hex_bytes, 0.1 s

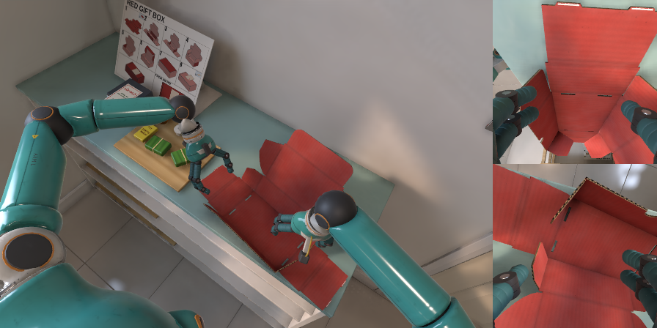R 174 688 261, -5 98 17, -95 -10 30, 95, tips 0 -57 145, 12 56 147, -12 55 147. L -42 747 452, 38 84 -38, 70 0 71, 86, tips 0 57 146, 12 -47 147, -12 -45 147. Base. Camera 1645, 5 82 56, 100 -7 0

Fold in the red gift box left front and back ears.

7A78898778628389563CF8008008008008008008008008008008008008008008006968007D780080080080080081C800800800800
